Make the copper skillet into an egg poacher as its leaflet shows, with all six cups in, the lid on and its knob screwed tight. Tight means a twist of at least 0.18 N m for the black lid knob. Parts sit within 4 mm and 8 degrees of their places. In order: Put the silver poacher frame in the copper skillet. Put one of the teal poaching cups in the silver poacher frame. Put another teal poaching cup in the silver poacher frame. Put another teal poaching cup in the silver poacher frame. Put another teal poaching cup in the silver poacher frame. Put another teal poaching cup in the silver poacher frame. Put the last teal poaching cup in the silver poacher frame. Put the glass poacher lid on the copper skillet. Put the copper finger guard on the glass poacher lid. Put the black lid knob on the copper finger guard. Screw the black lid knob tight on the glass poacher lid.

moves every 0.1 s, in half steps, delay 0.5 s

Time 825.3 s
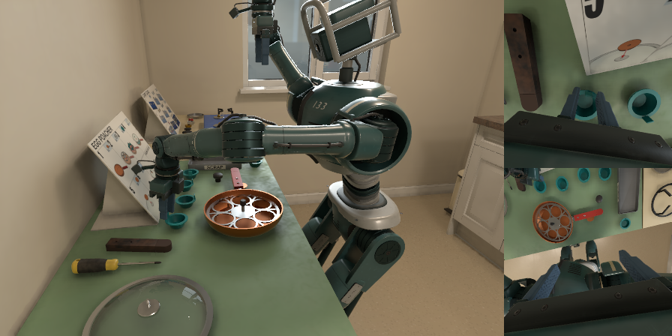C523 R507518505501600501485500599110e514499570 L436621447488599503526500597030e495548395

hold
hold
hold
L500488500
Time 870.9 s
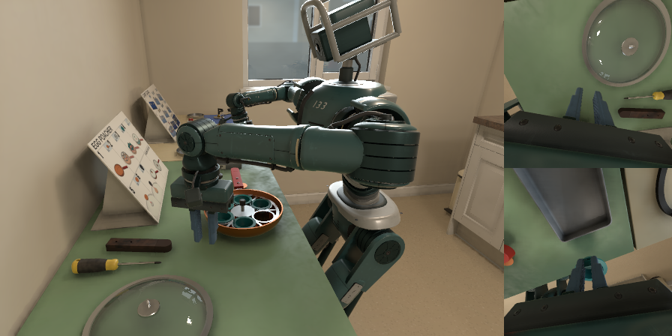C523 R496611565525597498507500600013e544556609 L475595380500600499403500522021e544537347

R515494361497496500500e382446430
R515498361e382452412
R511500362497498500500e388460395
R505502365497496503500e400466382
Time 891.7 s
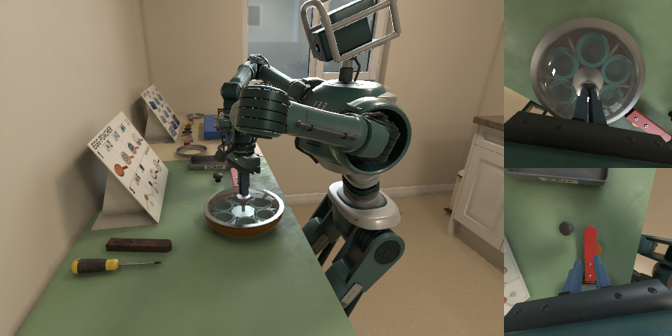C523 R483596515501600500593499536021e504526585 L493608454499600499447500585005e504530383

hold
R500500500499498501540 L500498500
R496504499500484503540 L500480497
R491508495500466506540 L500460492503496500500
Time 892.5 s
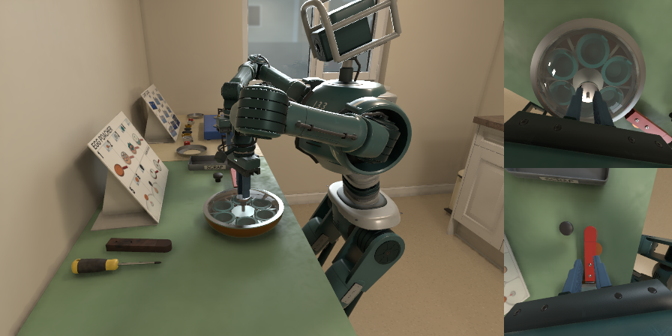C523 R483596515500600499592500538025e504527585 L493608454499600499447500585020e504531383

R477524487509416517500e488508492 L483498375517440494497e604538400
R476524488512418517500e487508491 L487498376515438492500e608540417
R477524487513428515500e484506488 L489498374514438491500
R475524485510442512500e484504485 L486498372512440490500
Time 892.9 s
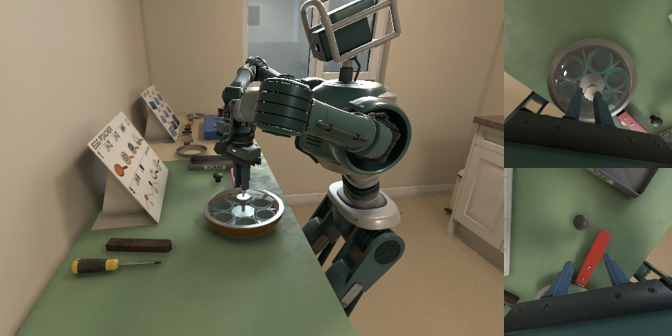C523 R479600513492600499565506575061e502528585 L491597444498600504432496573025e512527373

R477524487507464507500 L489504377512448490500
R480522489503484503500 L489510391511456491500
R487512493 L492516424507472493500
R496504499 L496518455501490496500
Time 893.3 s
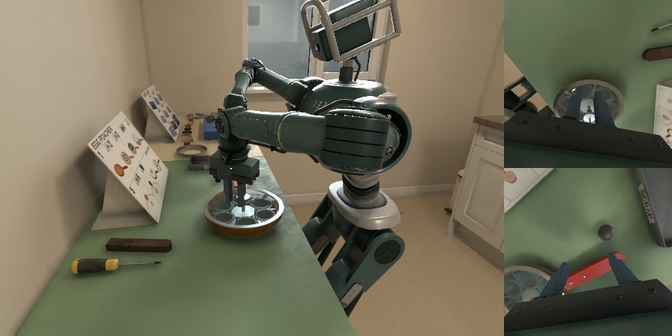C523 R474606511481598498508504600072e499530583 L488596416499599516406493534022e535534352

R499500501 L497510480499498499500
hold
hold
hold
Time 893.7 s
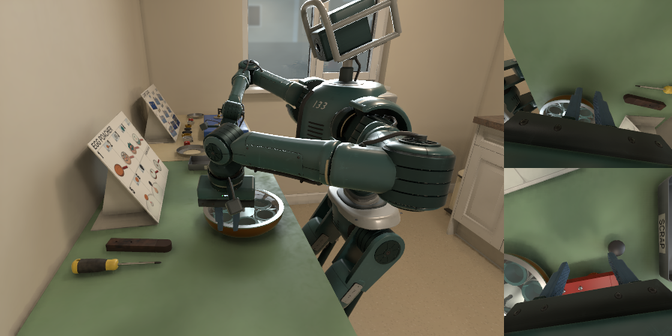C523 R469611508477597497485499599072e496531579 L486597390498597526400499497022e554542343

L500500500
B499500500
B490500500
B475500500
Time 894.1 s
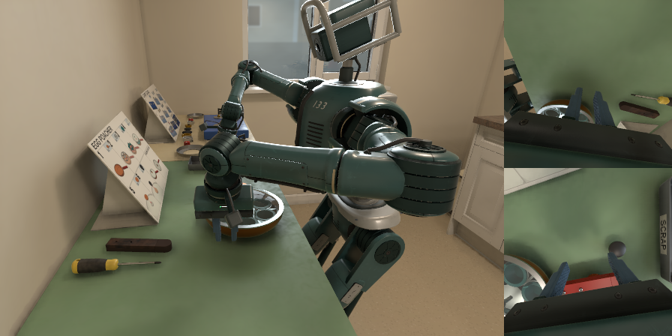C523 R469611508477597497485499599072e495532579 L485599387498597526400500495022e555544343

B461500500
B453500500
B454500499
B463500499
B478500500
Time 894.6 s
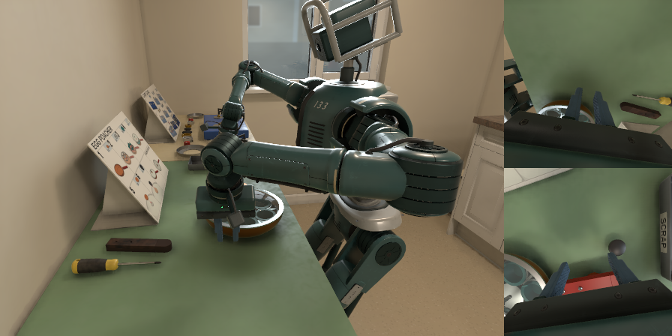C523 R471611508477597497485499599072e497532579 L487599387499597525400500495022e557544343

R496502499500500500500
hold
R497502500
hold
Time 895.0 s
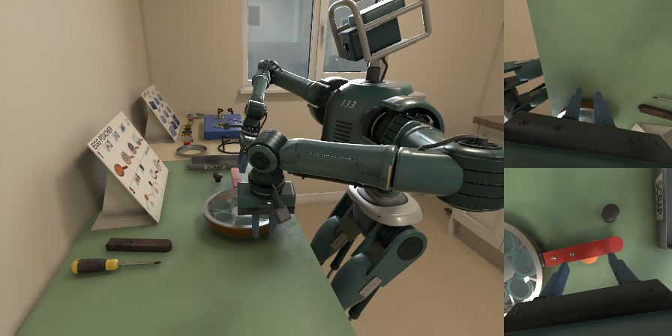C523 R491610511477597497485499599072e515532582 L507599390498597525400500495022e575544345

hold
hold
hold
R497522500
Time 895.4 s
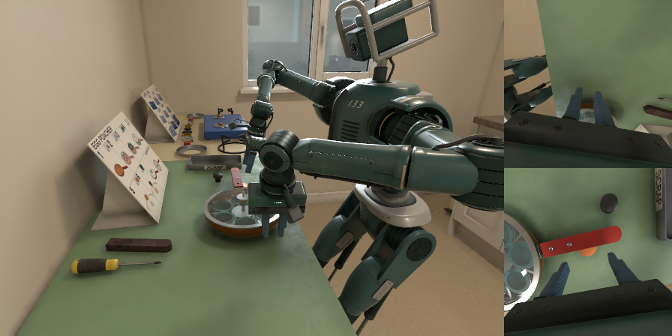C523 R494611511477597497485499599072e521531582 L510599390498597525400500495022e581544346

R496544499
R494556497
R493558496
R494552497
R496540496
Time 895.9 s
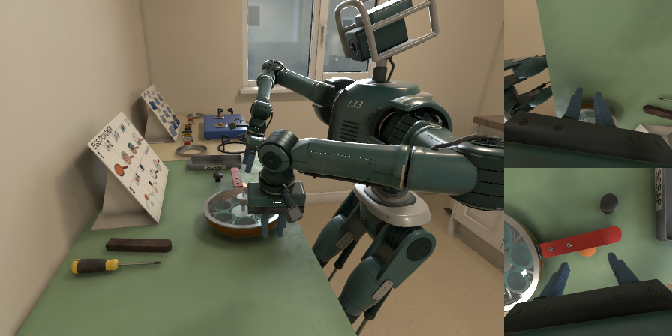C523 R494611512477597497485499599072e521532582 L510599390498597525400500495022e581544346

R497522497
R499508499
hold
hold
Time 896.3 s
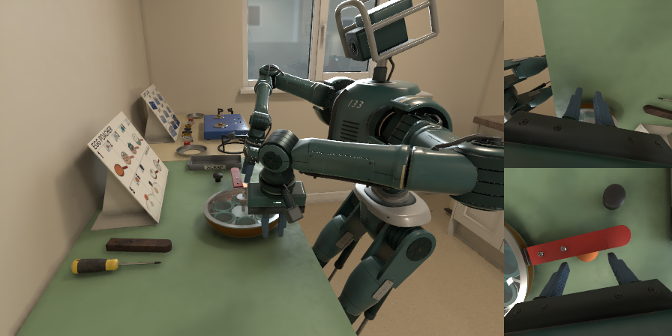C523 R493622511477597497485499599072e517537580 L510599390498597525400500495022e581544346

R493506499
R484510499500500500460
R489508500500500500460
R494502500500502500460
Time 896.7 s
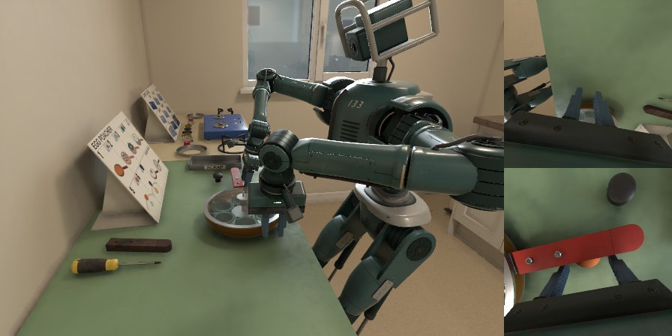C523 R492627511477597497485499599072e515540578 L510599390498597525400500495022e581544346

R500500500500500500460
R500500500500500500460
R500500500500500500490
R501500499500500500490
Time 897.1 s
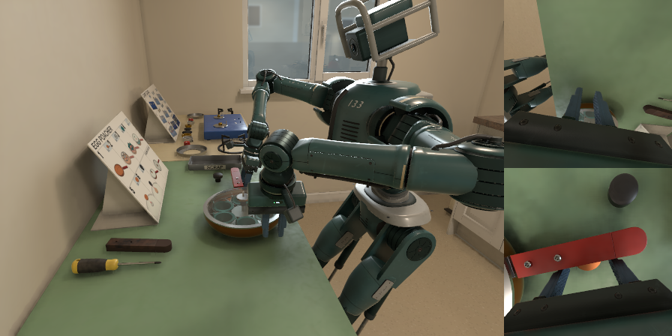C523 R491629510477597497485499599071e515541578 L510599390498597525400500495022e581544346

R508496500500500500490
R516494501
R524490503e509512517
R534488505
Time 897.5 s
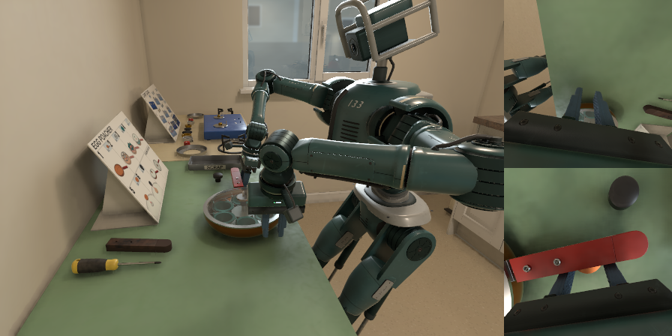C523 R490629510477597497486499599050e515541578 L510599390498597525400500495022e581544346

R537486504
R533478503
R523464502
R511458502
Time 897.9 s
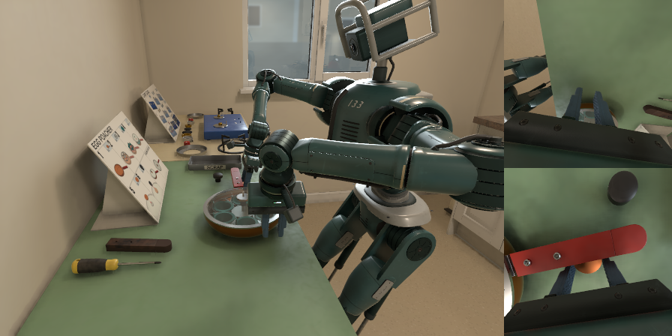C523 R492628510477597497486499599049e515541578 L510599390498597525400500495022e581544346

R504472501
hold
hold
hold
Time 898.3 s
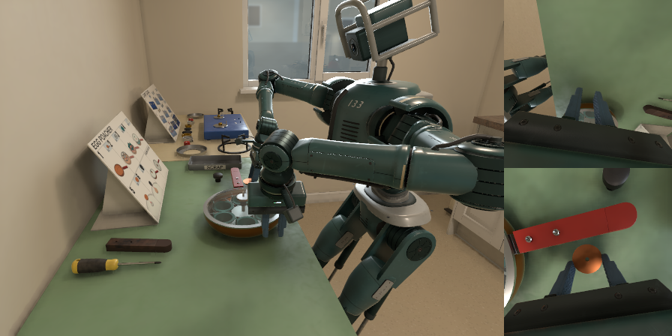C523 R500624511477597497486499599049e517541582 L510599390498597525400500495022e581544346

hold
R498480482500496500500
R497458462500492500500
R494434439500488500500
R490422420500486500500e475448436
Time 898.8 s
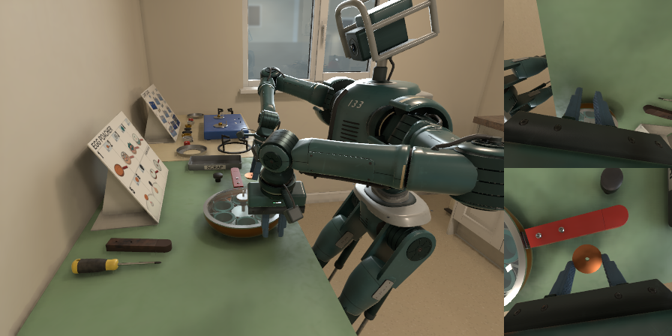C523 R501619512477597497486499599049e519539583 L510599390499597525400500495022e581544346

R490430400500484500500e469450413
R488446384500482500500
R483468375500482500500
R480486372500484500500
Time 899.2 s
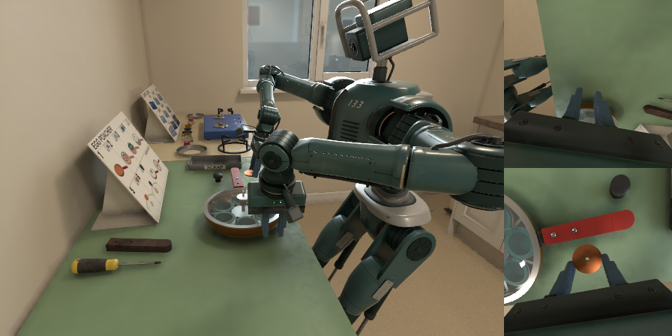C523 R500613506477597496482499598049e517536580 L510599390498597525400500495022e581544346

R483498377499486501500
R488504390499488501500e485510399
R492512421497492500500e493508428
R493518455497496500500
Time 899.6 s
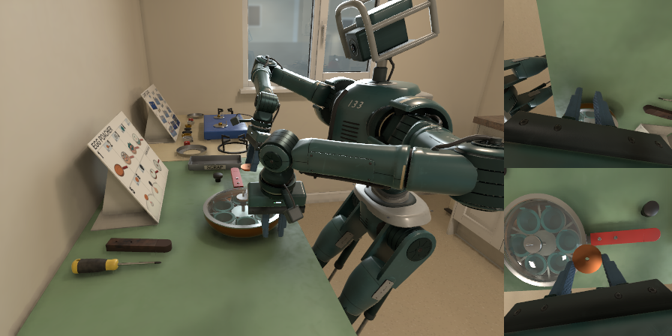C523 R498599483478597494470499595049e511527562 L510599390498597525400500495022e581544346

R495514482
R497506494
hold
hold
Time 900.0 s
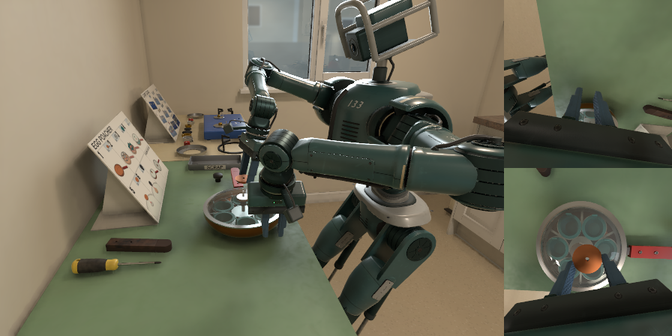C523 R495598458479597492460498592049e505528537 L510599390498597525400500495022e581544346

hold
hold
R504504504500500503500
R507510507
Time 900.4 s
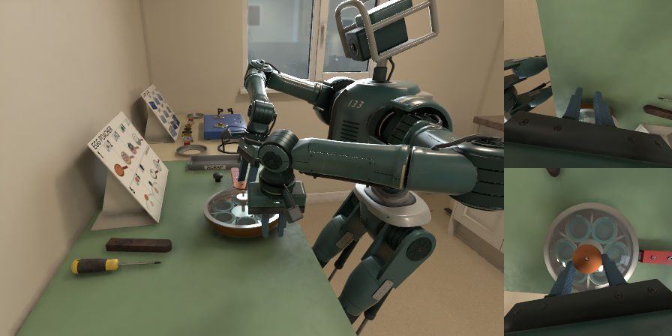C523 R494601454479597491459499591049e505529531 L510599390498597525400500495022e581544346

R506514505
R503516503
R501516501
R501516501
R501518501
R503518503
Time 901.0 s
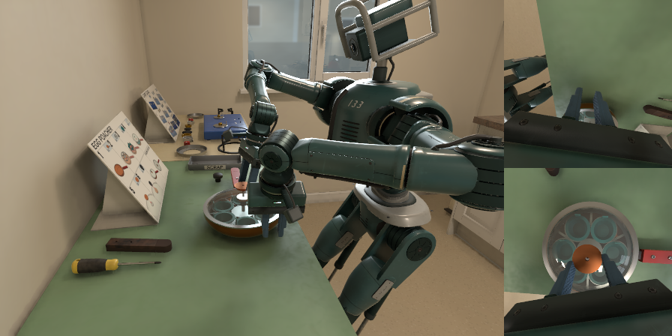C523 R495602454477597491459499591049e505529532 L510599390498597525400500495022e581544346

R503514503
R502510504
hold
hold
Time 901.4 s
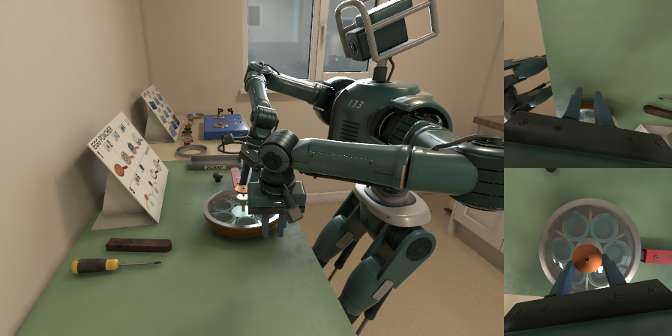C523 R495605455477597491459499591049e504531532 L510599390498597525400500495022e581544346

hold
R503504506
hold
R503504506
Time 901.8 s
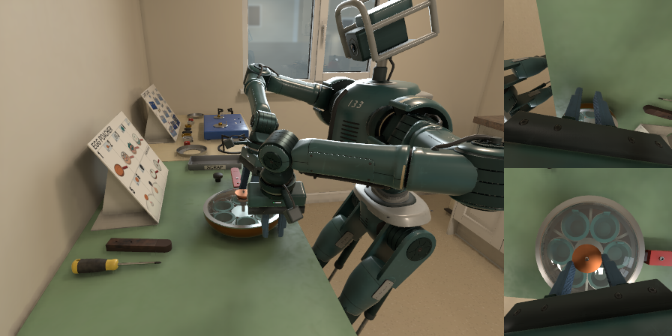C523 R495608455477597491459499591049e504532531 L510599390498597525400500495022e581544346

hold
hold
R504506504
R504508504
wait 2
R504506504501500499515
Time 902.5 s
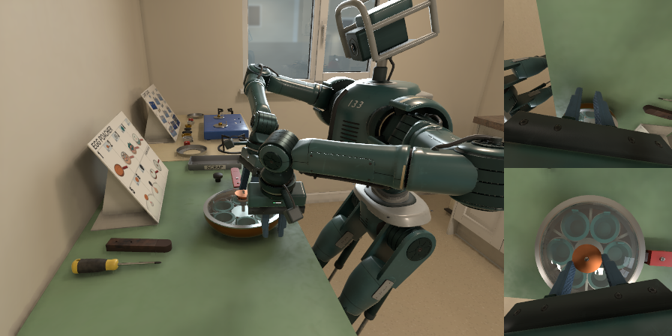C523 R495608455477597490459499591049e504532532 L510599390498597525400500495022e581544346

R504506504501500499514
hold
hold
R500488500
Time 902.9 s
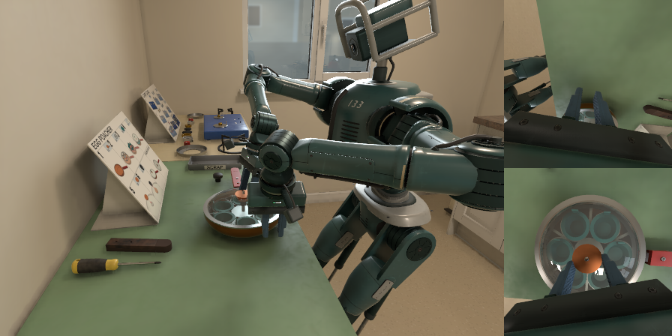C523 R495609455477597490459499591049e504532531 L510599390498597525400500495022e581544346

R500466500
R492456520501502499500
R476460555501504496500
R462472588501508490495
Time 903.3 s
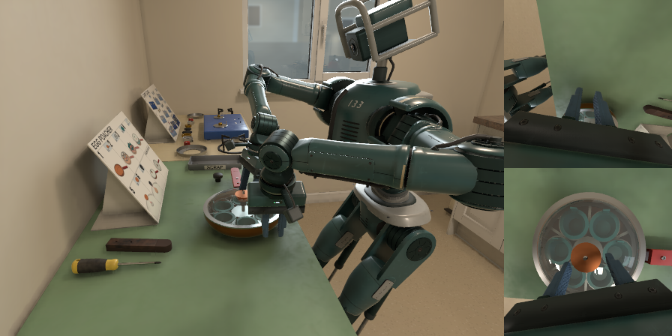C523 R495609455477597491459499591063e504533532 L510599390499597525400500495022e581544346

R453488609502512489500
R452498619502512489500e519506603
R450500623502512489500e526508598
R452504622504512487500e527516588
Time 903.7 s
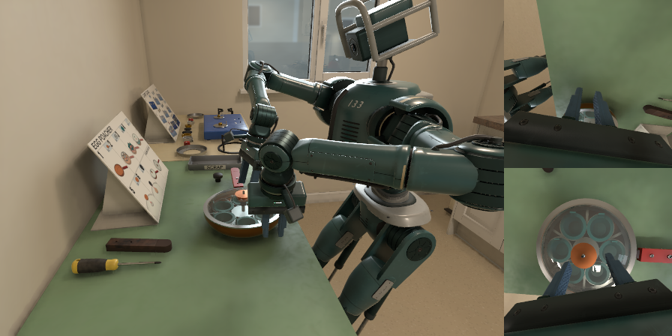C523 R494602458478597492460499592063e504530534 L511599390498597525400500495022e581544346

R453514620505512489500e527522577
R456526612504512490500e523524560
R461536598504512490500
R463546586504510490500
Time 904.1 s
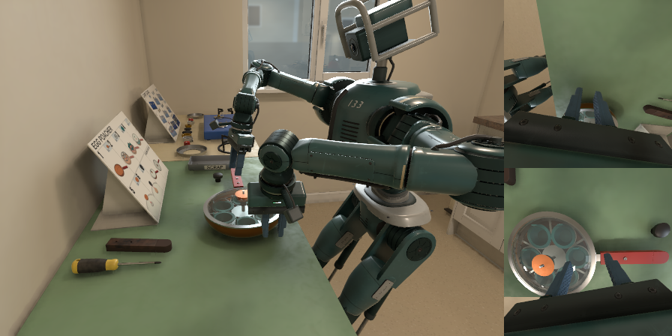C523 R484600482485599494468501595058e507530555 L510599390498597525400500495022e581544346

R466556580505510491500
R471554569504508493500
R480540547504506496500
R490524526503504497500
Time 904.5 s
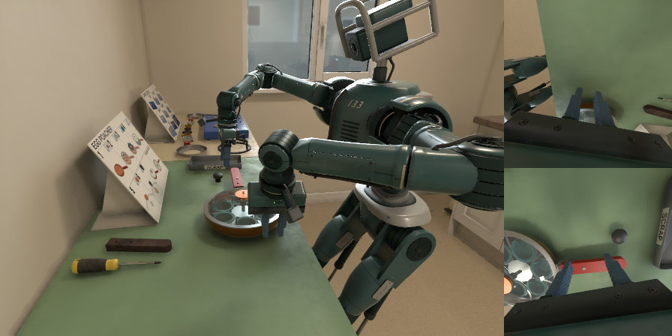C523 R474604508494600497476501597058e513535573 L510599390498597525400500495022e581544346

R496510510
hold
hold
hold
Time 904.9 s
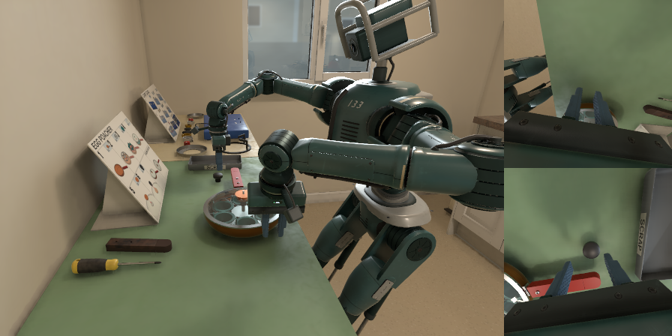C523 R467615524500600500483500599058e515541579 L510599390498597525400500495022e581544346

R500510494
R500522492
R500530494
R500528497
R501526499e497506497
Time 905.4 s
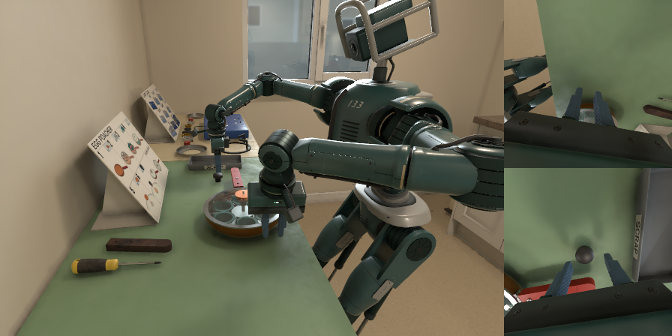C523 R466617526501600501484499599058e515543579 L510599390498597525400500495022e581544346

R501522499e499504499
R501518499e499504499
R500512500e500504500
hold
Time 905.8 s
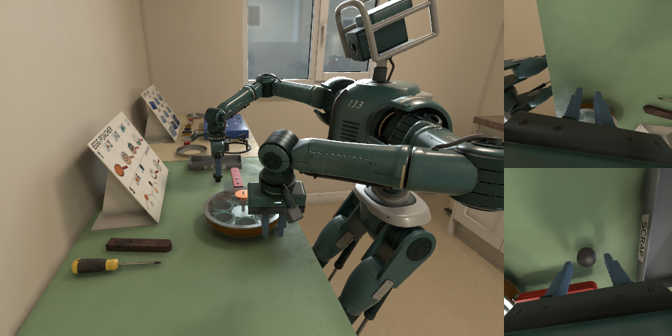C523 R466621525501600501484499599058e514545578 L510599390498597525400500495022e581544346

hold
R500498500500500500460
R500500500500500500460
R500500500500500500460
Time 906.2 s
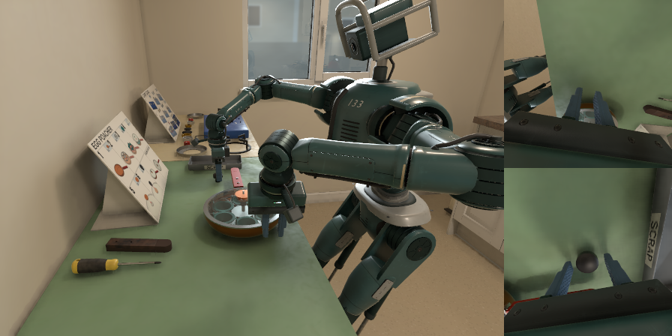C523 R467626525501600501484499599058e513546577 L511599390499597525400500495022e581544346

R500500500500500500460
R500500500500500500461
hold
R500496500
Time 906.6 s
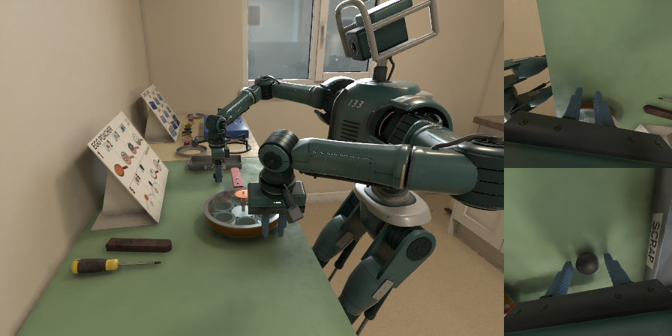C523 R467627525501600501484499599057e513546577 L511599390498597525400500495022e581544346

R499476499
R497454497
R499452499
R499460501
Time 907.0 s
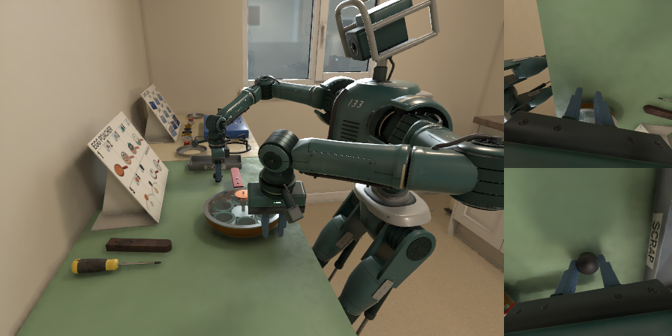C523 R467627525501600501484499599037e513547577 L510599390498597525400500495022e581544346

R499478501
hold
R501500499
hold
